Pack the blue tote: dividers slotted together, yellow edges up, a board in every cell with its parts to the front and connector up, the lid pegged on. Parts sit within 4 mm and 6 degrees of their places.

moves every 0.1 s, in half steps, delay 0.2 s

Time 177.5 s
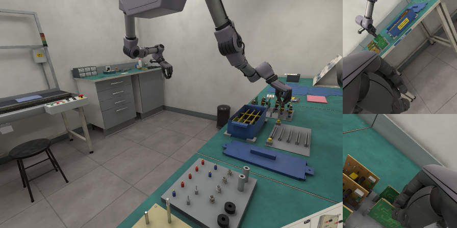C521 R658583489504600497582495442000t515541623i521552626m505551624r488543556l472539551e571500471 L488557614510599497431509572008t515465624i521442625m505442625r489460566l473462559e431499567

R501466501
R500460500
R500452497
R500446497500498500500
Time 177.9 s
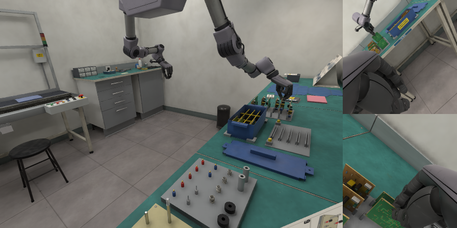C521 R658576490504600497582495442000t514541623i521552626m505551624r488543556l472540551e569501467 L488557614510599497431509572008t515465624i521442625m505442625r489460566l473462559e431499567

R499446499
R496452499500494500500
R490466493500482500500
R483486486500472500500
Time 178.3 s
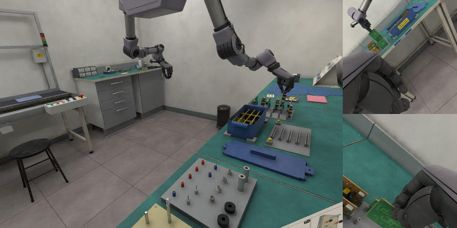C521 R658565489504600497582495443000t514541623i521552626m505551624r488543556l472540551e567503462 L488557614510599497431509572008t515465624i521442625m505442625r489460566l473462559e431499567

R480498483500466500500
R480502483500464500500
R481500485500464500500
R480500483501464499500t506532483m500486492l500501500
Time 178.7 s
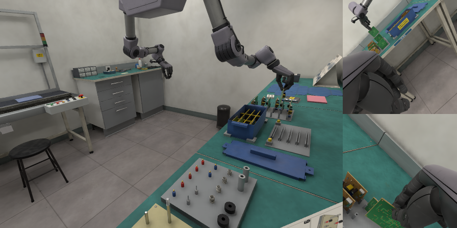C521 R654562487505600498592494461000t514541623i521552626m505551624r488543556l472540551e563505452 L488557614510599497431509572008t515465624i521442625m505442625r489460566l473462559e431499567

R478500485501464499500
R478500482500464500500
R480500483501464501500
R481500482501464501500
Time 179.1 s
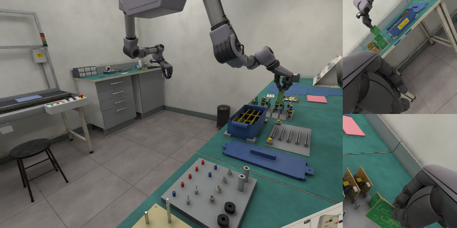C521 R650562484506600499599494485000t515541623i521552626m505551624r488543556l472540551e558505440 L488557614510599497431509572008t515465624i521442625m505442625r489460566l473462559e431499567

R481500482500464500500
R480500483501464499500
R480502483501464499500
R480502483501464501500
